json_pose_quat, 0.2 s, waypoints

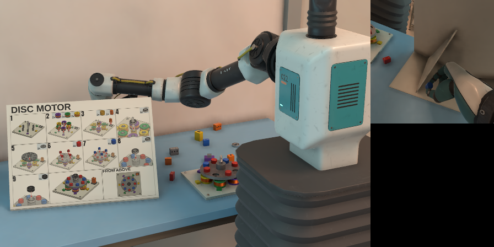R 361 -526 65, -15 10 -98, 30 95 5, 6, tips 15 32 124, 15 61 126, 7 45 63, -10 41 57, -22 42 51. Base. Camera 748 1058 781, -34 -87 -35, -93 37 -1
{"arm": {"position": [0.361, -0.526, 0.065], "rotation": [0.081, -0.150, -0.985, -0.036], "gripper": 0.006, "thumb": [0.015, 0.032, 0.124], "index": [0.015, 0.061, 0.126], "middle": [0.007, 0.045, 0.063], "ring": [-0.010, 0.041, 0.057], "little": [-0.022, 0.042, 0.051]}, "base": [0.000, 0.000, 0.000]}

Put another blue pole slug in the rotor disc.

{"arm": {"position": [0.360, -0.526, 0.064], "rotation": [0.079, -0.154, -0.984, -0.041], "gripper": 0.000, "thumb": [0.016, 0.045, 0.120], "index": [0.018, 0.048, 0.122], "ring": [-0.010, 0.043, 0.056], "little": [-0.021, 0.041, 0.051]}, "base": [0.000, -0.001, 0.001]}
